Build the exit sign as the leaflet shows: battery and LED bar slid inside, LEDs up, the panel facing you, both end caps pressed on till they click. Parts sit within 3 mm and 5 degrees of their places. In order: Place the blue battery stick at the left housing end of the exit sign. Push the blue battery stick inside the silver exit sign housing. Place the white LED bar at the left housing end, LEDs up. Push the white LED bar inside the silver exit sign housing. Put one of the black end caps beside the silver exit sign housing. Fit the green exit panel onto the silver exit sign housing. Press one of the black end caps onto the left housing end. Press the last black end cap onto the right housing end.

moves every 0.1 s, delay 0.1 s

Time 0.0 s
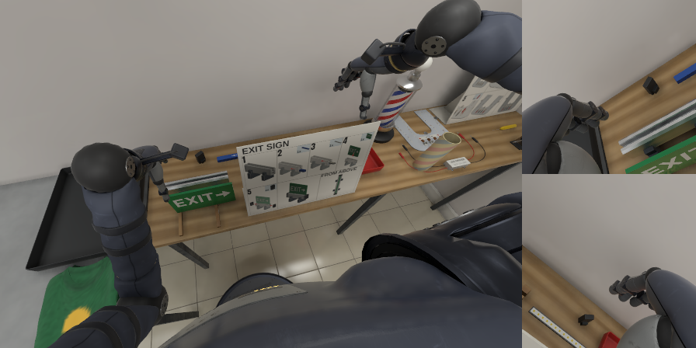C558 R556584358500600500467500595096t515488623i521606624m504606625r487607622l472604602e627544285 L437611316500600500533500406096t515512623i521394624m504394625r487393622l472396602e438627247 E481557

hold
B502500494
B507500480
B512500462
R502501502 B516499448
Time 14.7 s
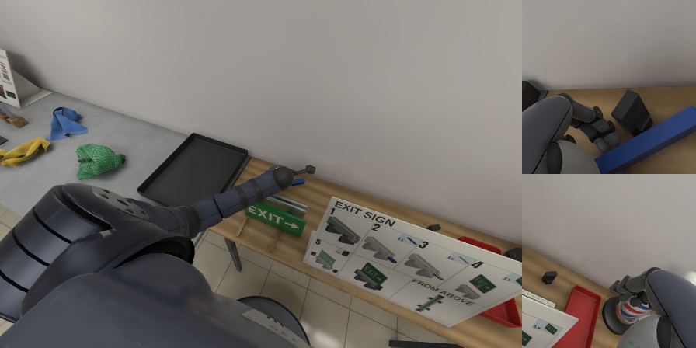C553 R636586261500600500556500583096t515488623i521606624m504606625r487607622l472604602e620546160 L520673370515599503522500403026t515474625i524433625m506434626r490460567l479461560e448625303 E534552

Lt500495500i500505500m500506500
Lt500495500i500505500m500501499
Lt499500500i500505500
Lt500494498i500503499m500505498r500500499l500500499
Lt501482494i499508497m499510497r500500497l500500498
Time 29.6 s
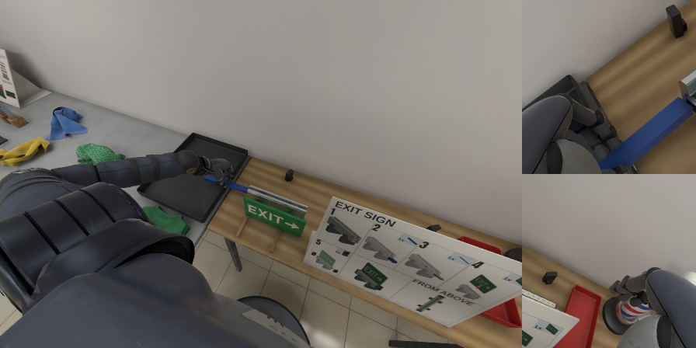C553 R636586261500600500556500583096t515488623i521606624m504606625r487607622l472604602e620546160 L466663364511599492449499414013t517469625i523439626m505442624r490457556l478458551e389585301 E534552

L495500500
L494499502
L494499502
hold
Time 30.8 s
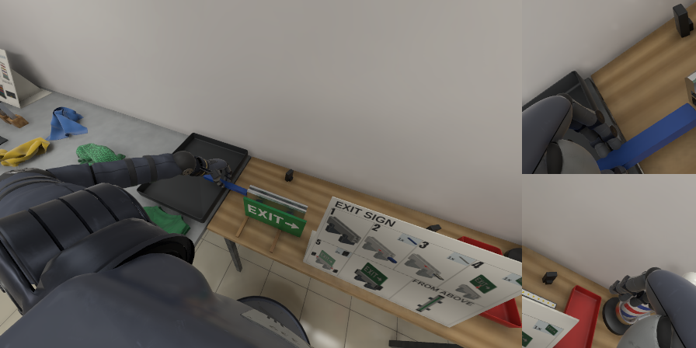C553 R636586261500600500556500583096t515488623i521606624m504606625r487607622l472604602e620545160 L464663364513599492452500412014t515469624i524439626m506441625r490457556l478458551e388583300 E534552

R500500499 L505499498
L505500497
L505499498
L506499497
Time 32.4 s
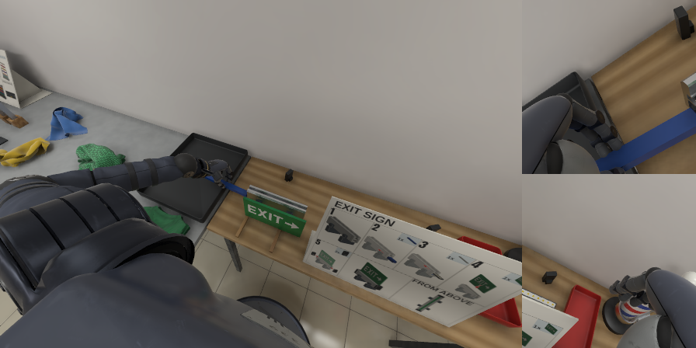C553 R636586261500600500556500583096t515488623i521606624m504606625r487607622l472604602e620545160 L464663363513599494454501411014t513469624i524440625m507440625r490457556l478458551e388586298 E534552

L496499502
Li497512495m498517491
hold
hold
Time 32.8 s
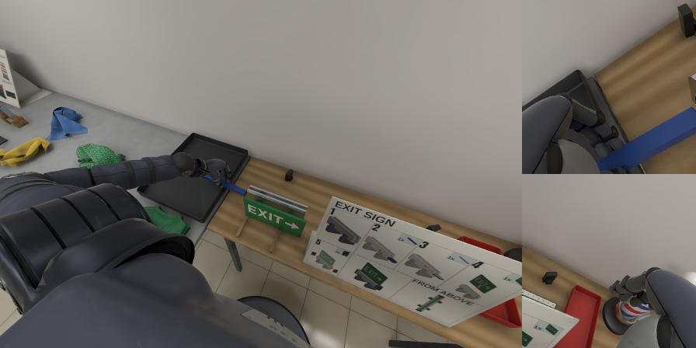C553 R636586261500600500556500583096t515488623i521606624m504606625r487607622l472604602e620545160 L463663364514599494453501411014t514469624i524440625m506440625r490457556l478458551e387584299 E534552

L502499500500497501500t506470487m500516492
L503498501501494502500
R500500499 L504498500501494502500
L505498498501496502500
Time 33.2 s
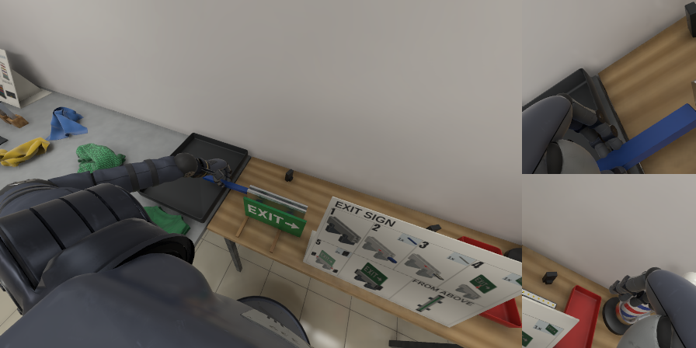C553 R636586261500600500556500583096t515488623i521606624m504606625r487607622l472604602e620545160 L464663364512599495459501409014t515469624i524439625m506441625r490457556l478458551e388588297 E534552

hold
L501499500
hold
hold
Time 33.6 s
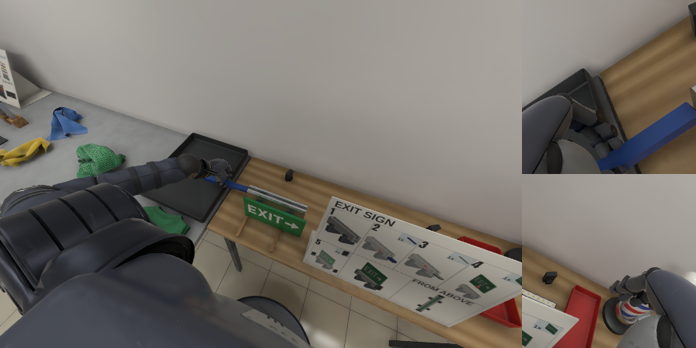C553 R636586261500600500556500583096t515488623i521606624m504606625r487607622l472604602e620546160 L465662364511599496461501408014t515469624i524439625m506441625r490457556l478458551e389591295 E534552

hold
hold
L500500499
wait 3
L500499499500502499500
L500499499500504499500
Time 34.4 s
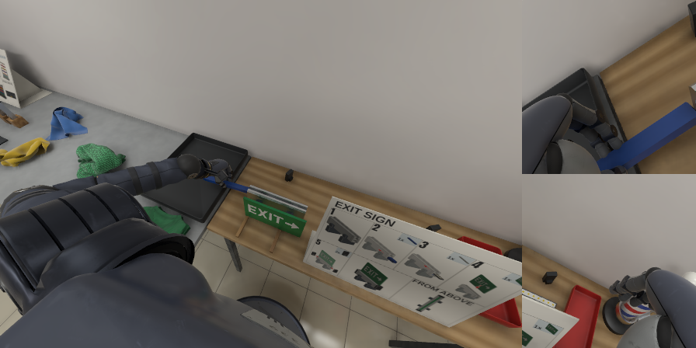C553 R636586261500600500556500583096t515488623i521606624m504606625r487607622l472604602e620546160 L465662364511599496461501408014t515469624i524439625m506441625r490457556l478458551e389591295 E534552

L500499500500505499500
L501499501500506499500
L502500500500504499500t503471488i497514495
L503499499
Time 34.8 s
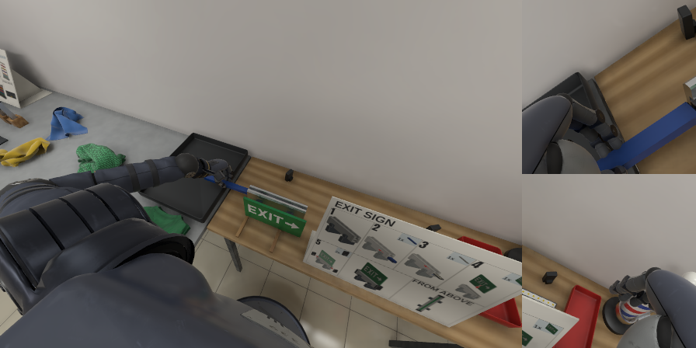C553 R636586261500600500556500583096t515488623i521606624m504606625r487607622l472604602e620546160 L465662364512599495454501411014t515469624i524439625m506441625r490457556l478458551e388587298 E534552

L504499497
L505498497
L506499497
L507499496
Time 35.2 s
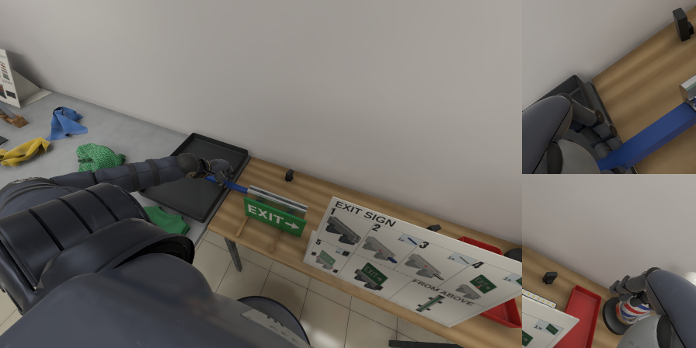C553 R636586261500600500556500583096t515488623i521606624m504606625r487607622l472604602e620546160 L466662363512599495453502412014t515469624i523439625m506441625r490457556l478458551e389588298 E534552

L501499499500500500500
hold
hold
hold
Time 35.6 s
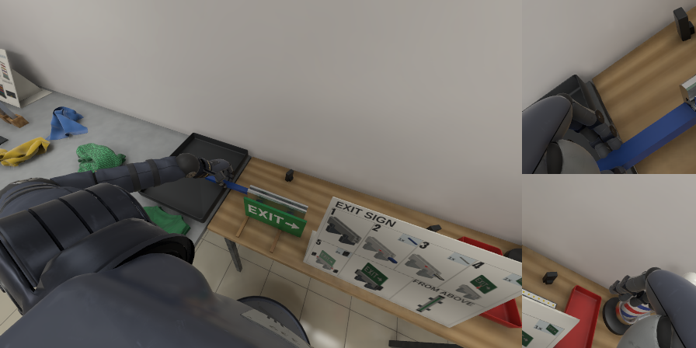C553 R636586261500600500556500583096t515488623i521606624m504606625r487607622l472604602e620546160 L466662363512599495453502412014t515469624i523439625m506441625r490457556l478458551e389588298 E534552

hold
hold
L501499499500501499500
R501500500 L498499500
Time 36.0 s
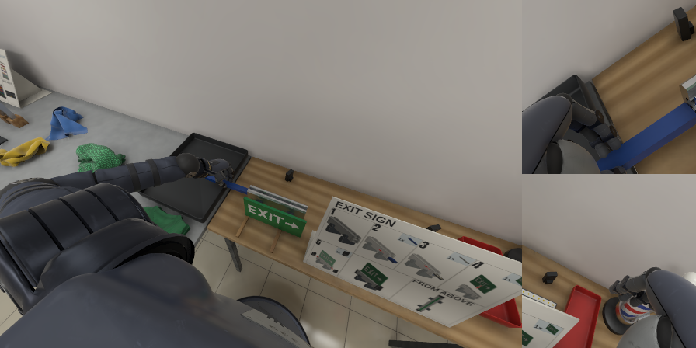C553 R636586261500600500556500583096t515488623i521606624m504606625r487607622l472604602e620546160 L466662363512599495453502412014t515469624i523439625m506441625r490457556l478458551e389588297 E534552

L496499501
R500500500 L494499503
L494500503
L496500502
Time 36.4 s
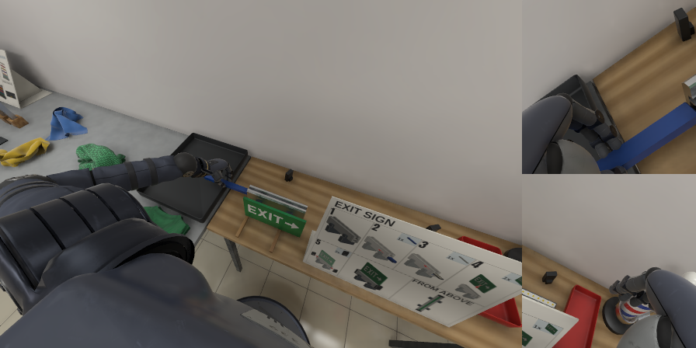C553 R636586261500600500556500583096t515488623i521606624m504606625r487607622l472604602e620545160 L465662364513599495453502412014t515469624i523439625m506441625r490457556l478458551e388585298 E534552

hold
hold
hold
L501500498t504474490i499513495m499514492
L503500497499501499500t503477492i499512496m499513493
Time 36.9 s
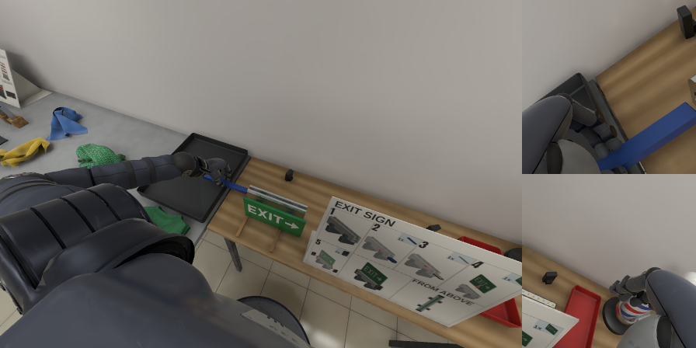C553 R636586261500600500556500583096t515488623i521606624m504606625r487607622l472604602e620545160 L463662365513599495453502412014t515469624i523439625m506441625r490457556l478458551e387585299 E534552

L503499498t503479493i499510496m499512494
L503499499t502480493i498509497m500511495
R500500499 L503499499t502480494m500510495
Lt502481494i498508497
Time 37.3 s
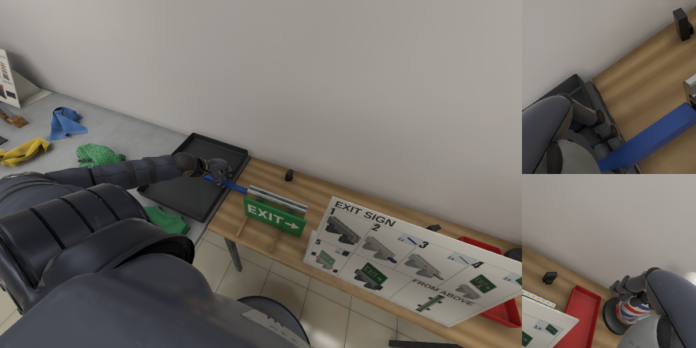C553 R636586261500600500556500583096t515488623i521606624m504606625r487607622l472604602e620545160 L464662364514599494452502412014t515470624i524440625m505441624r490457556l478458551e388585299 E534552

Lt502482494
Lm499509496
hold
hold
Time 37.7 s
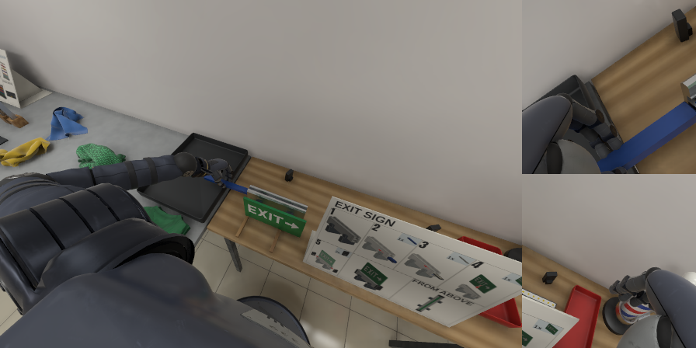C553 R636586261500600500556500583096t515488623i521606624m504606625r487607622l472604602e620546160 L465662364514599494452502412014t515470624i523439625m506441624r490457556l478458551e388585299 E534552

Lt502483495i499508498
hold
hold
L499500500
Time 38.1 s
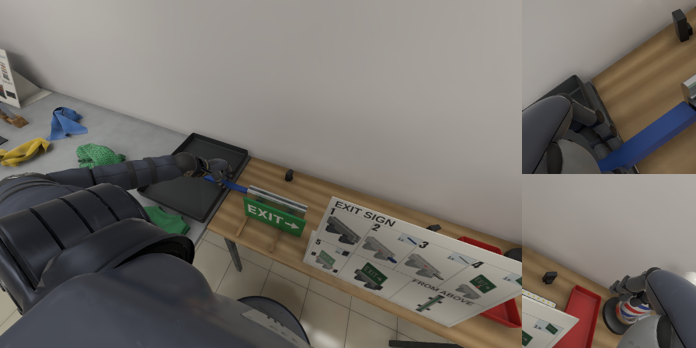C553 R636586261500600500556500583096t515488623i521606624m504606625r487607622l472604602e620546160 L465662364514599494452502412015t516470624i523439625m505441624r490457556l478458551e388585299 E534552

L498501499
L499501498
hold
hold
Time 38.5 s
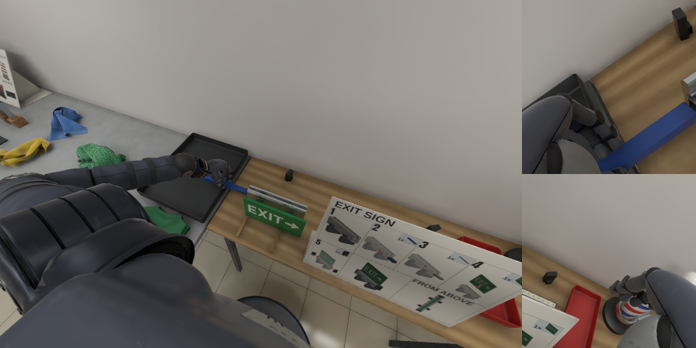C553 R636586261500600500556500583096t515488623i521606624m504606625r487607622l472604602e620546160 L464663363514599494452502412015t516470625i523439626m505441624r490457556l478458551e388585298 E534552

Lt501482494
hold
L500499499
L500498498
L502498498
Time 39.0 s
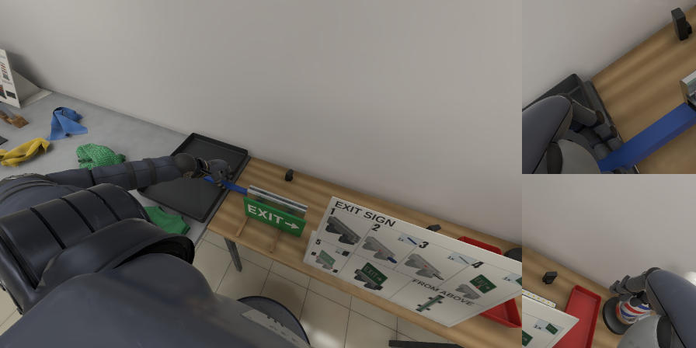C553 R636586261500600500556500583096t515488623i521606624m504606625r487607622l472604602e620546160 L464663363514599494452502412014t515470624i523439626m505441624r490457556l478458551e388585298 E534552

L503499499
L504499499
L504499498
L504500498
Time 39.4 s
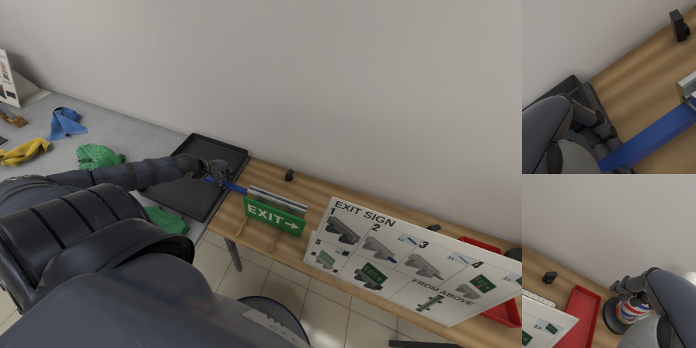C553 R636586261500600500556500583096t515488623i521606624m504606625r487607622l472604602e620546160 L465662363514599494452502412014t515470624i523439626m505441624r490457556l478458551e388586298 E534552

L504500498
L503500498t500483495i499508497m500508497
L503500498
hold
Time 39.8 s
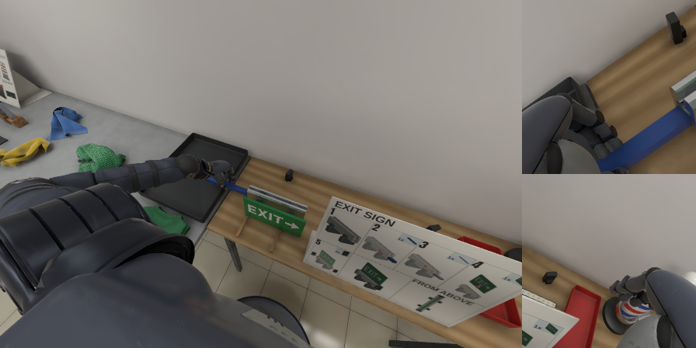C553 R636586261500600500556500583096t515488623i521606624m504606625r487607622l472604602e620546160 L467662362514599494452502412015t515470624i524439626m505441625r490457556l478458551e388587297 E534552

hold
hold
L504499499500502500500
L509499498499503500500
L512499497499502500500
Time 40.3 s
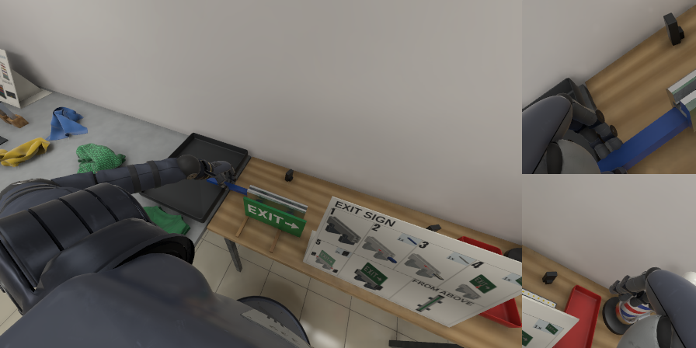C553 R636586261500600500556500583096t515488623i521606624m504606625r487607622l472604602e620546160 L468662361514599494451502413015t515470625i524439625m506441625r490457556l478458551e389588298 E534552

L514500495
L515499494500501500500
L515499493
L515499493
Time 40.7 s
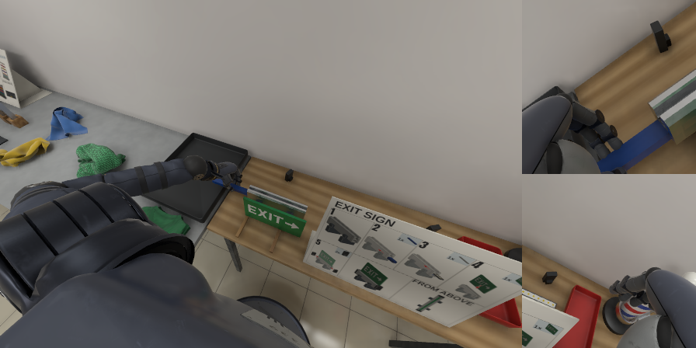C553 R636586261500600500556500583096t515488623i521606624m504606625r487607622l472604602e620546160 L474662359513599493449501414015t515470625i524439625m506441625r490457556l478458551e391592298 E534552

L515499493
L514500494
L512500495t500487496i499506498m500506497
L507499497t500495499i500502499m500502499
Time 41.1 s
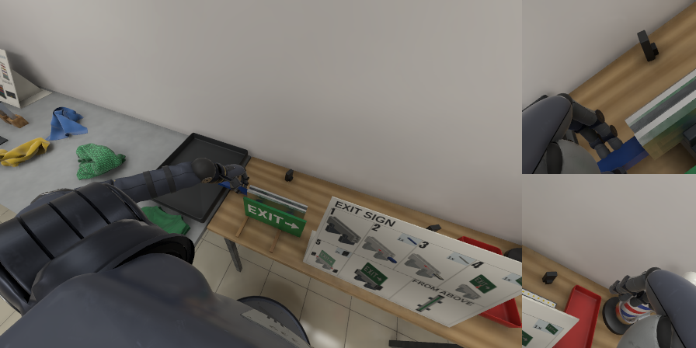C553 R636586261500600500556500583096t515488623i521606624m504606625r487607622l472604602e620546160 L481662357513599493449501414015t515470625i524439625m506441625r490457556l478458551e395598297 E534552

L502499499t500501500i500499500m500499500
Lt500502500i500498500m500498500
Lt500503500i500497500m500497500
Lt500504500i500496500m500496500
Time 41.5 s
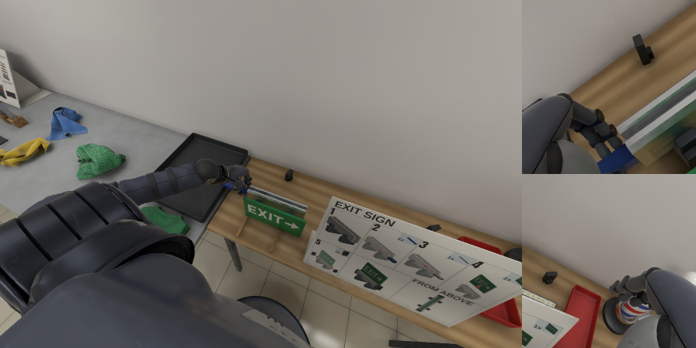C553 R636586261500600500556500583096t515488623i521606624m504606625r487607622l472604602e620546160 L483662356513599493449501414018t515472625i524438625m506440625r490457556l478458551e396599297 E534552

Lt500508500i500491500m500489500r500502503l501502502
Lt500506500i500492500r500503504l500501503
Lr500502506l501502506
Ll500501504
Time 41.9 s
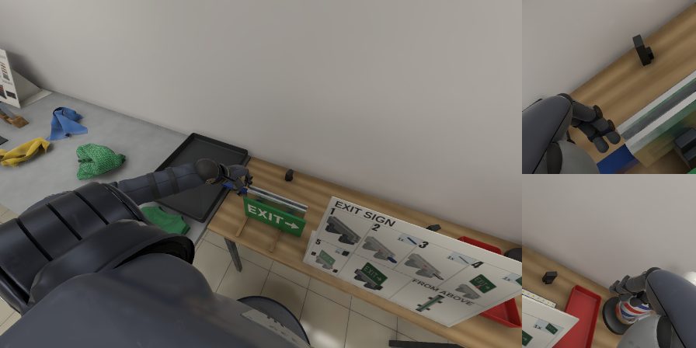C553 R636586261500600500556500583096t515488623i521606624m504606625r487607622l472604602e620546160 L483662356513599493449501414031t515478625i524431625m506432625r490458558l478459552e396599297 E534552

hold
Lm501499500r500500502l500500502
L499500500r500500502
L493500503501499501500r500500502
L485499507501498502500r500500502l500500501
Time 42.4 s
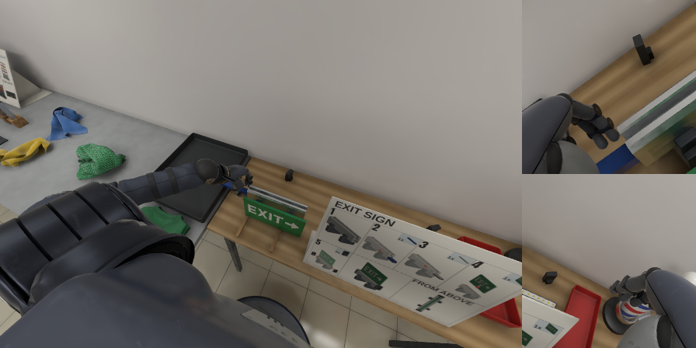C553 R636586261500600500556500583096t515488623i521606624m504606625r487607622l472604602e620546160 L483662356513599493449501414037t515480625i524428625m506427625r490460564l478461557e396599297 E534552

L474497511501497503500
L464497515502496505500l501500501
L457500518503495506500
L455502519503495506500t500498499
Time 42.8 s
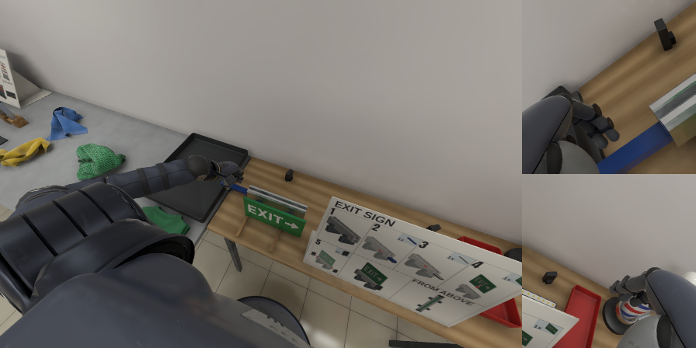C553 R636586261500600500556500583096t515488623i521606624m504606625r487607622l472604602e620546160 L471661361509600496453500412038t515480625i524427625m507427625r490460566l478461559e391593297 E534552

L461503515502496505500t500499500i500501500m500501500
L472502509502497504500t500495500i500504500m500504500
L485502499501498503500i500505500m500510500
L495502492t500495500i500505500m500510500
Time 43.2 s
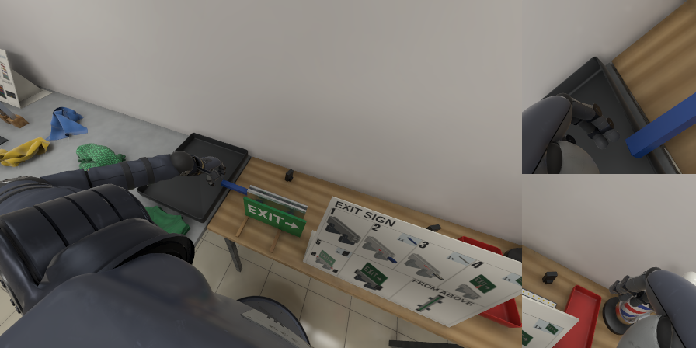C553 R636586261500600500556500583096t515488623i521606624m504606625r487607622l472604602e620546160 L456662367502600499458500409036t515479624i524428625m507427625r490460566l479461559e387585296 E534552

L504501490t500495500i500505500m500505500
L511500491t500495500i500505500m500503500
L518498491t500495500i500505500
L523498488t500497499i500501499m500502499
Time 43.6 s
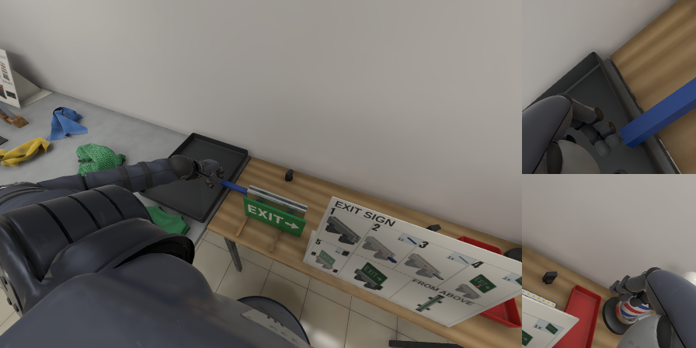C553 R636586261500600500556500583096t515488623i521606624m504606625r487607622l472604602e620546160 L455663364500600500459500409020t515471625i524435625m507437625r490460566l479461559e386587294 E534552

L527500487499500497500t501492498i499504499m499504499r500500498l500500499
L528501486498500494500t500499500i500501500m499500500r501500500l500501500
L526502487495500489500i500500501m500499501r500500501
L523503489493500485500t499503501r500500501l500500501
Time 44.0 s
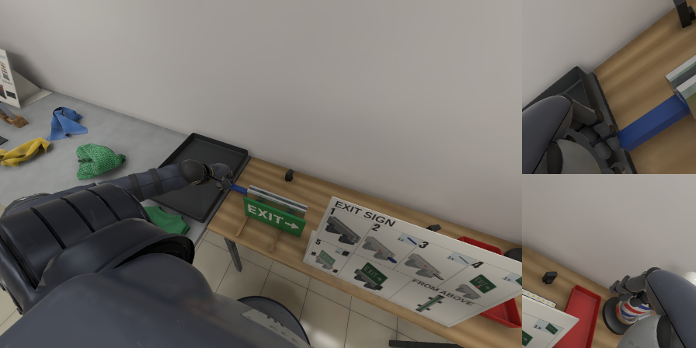C553 R636586261500600500556500583096t515488623i521606624m504606625r487607622l472604602e620546160 L467663358505600498459500409010t516465623i523439625m506440624r490460565l479461559e390594292 E534552

L521503490493500484500
L519503490493500484500
L516503492495500488500
L513502495497500492500
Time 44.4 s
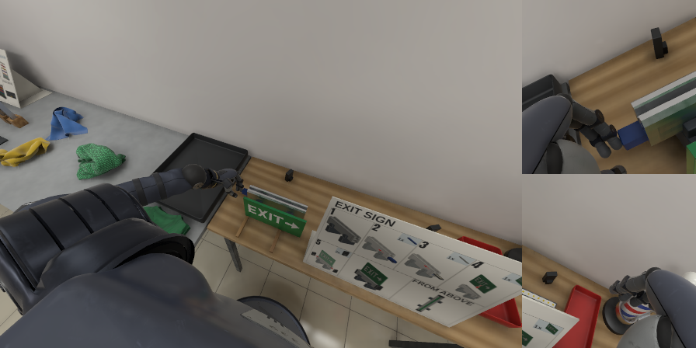C553 R636586261500600500556500583096t515488623i521606624m504606625r487607622l472604602e620546160 L477664353528595488459500409015t515468624i523438626m506439625r490460566l479461560e391596291 E534552

L511501496
L508500496
L505499497
hold
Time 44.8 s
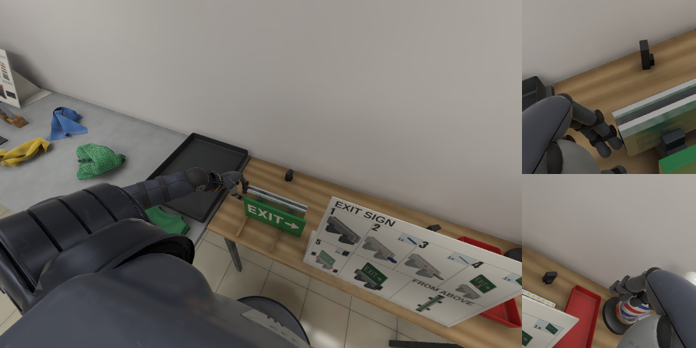C553 R636586261500600500556500583096t515488623i521606624m504606625r487607622l472604602e620546160 L482664351534593485459500409015t515468624i523438626m506439625r490460566l479461560e392599290 E534552

L500500500
hold
L499500501
L494497503
L488494505t500501500i500499500m500499500e491482508
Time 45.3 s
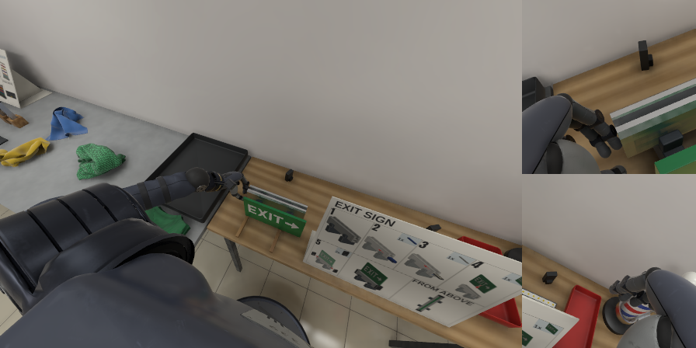C553 R636586261500600500556500583096t515488623i521606624m504606625r487607622l472604602e620546160 L482664351534593485459500409015t515468624i523438626m506439625r490460566l479461560e393599290 E534552

L480490506500502501500e486470511
L473487504501504503500t500503500i500498500m500497500e483461511
L471483501502505504500t500502500
L472481498503507505500t500503500i500497500m500497500
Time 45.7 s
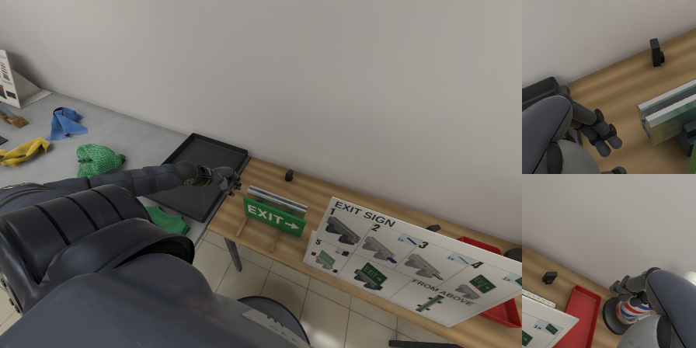C553 R636586261500600500556500583096t515488623i521606624m504606625r487607622l472604602e620546160 L473659353531594485456500410018t515470624i523437626m506437625r490460566l479461560e387587294 E534552

L472480496503509506500m500498500e487458502
L473479496503509506500t500504500i500496500m500497500e487476486
L471478496504509506500t500503500e488491473
L469478495504509507500t500503500i500497500m500497500e489502464
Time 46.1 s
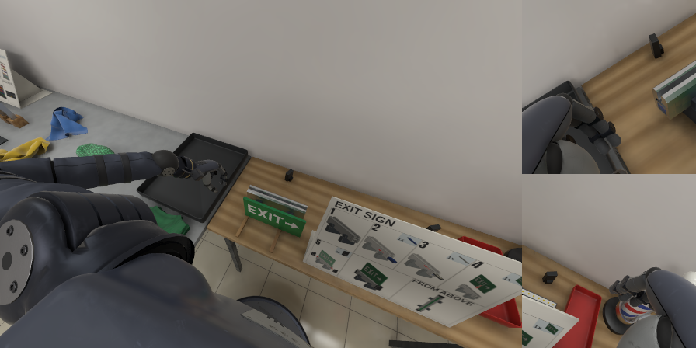C553 R636586261500600500556500583096t515488623i521606624m504606625r487607622l472604602e620546160 L461651352522597487446501416024t515472624i523434626m506434625r490460566l479461560e380570293 E534552

L467479495504509507500t500502500i500498500m500497500e492512460
L466479496504509506500t500503500i500497500m500496500e496520458
R500500501 L463478497505510506500t500503500i500497500e501524459
L462477498505510506500t500504500i500497500m500497500e505526464
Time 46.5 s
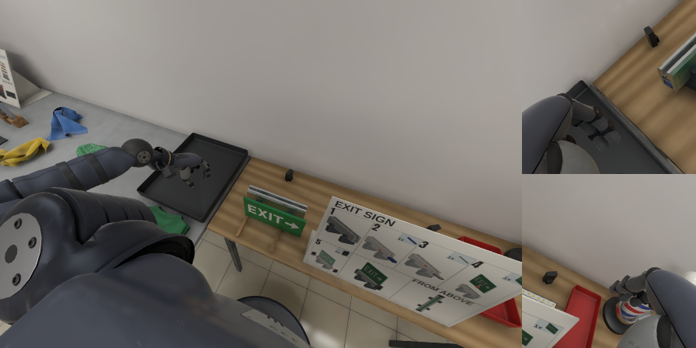C553 R636586261500600500556500583096t515488623i521606624m504606625r487607622l472604602e620546160 L444640350510599492434501425032t515476624i523430626m506429625r490460566l479461560e377575276 E534552

L464478497505509506500i500497500m500497500e508525472
L469480497504509505500t501503500e509522480
L478485498503507504500e508519489
R501500499 L488491499502504502500t500501500i500499500e507516495
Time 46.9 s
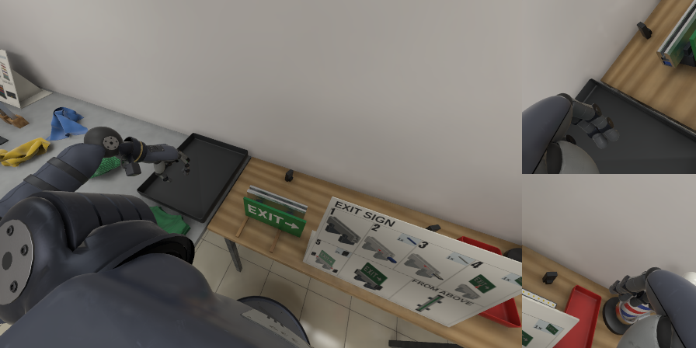C553 R636586261500600500556500583096t515488623i521606624m504606625r487607622l472604602e620545160 L431632349502600498425501434038t515479624i524427626m507426625r490460566l479461560e380586263 E534552

L495496500501502501500e504510498
R500500500
hold
hold
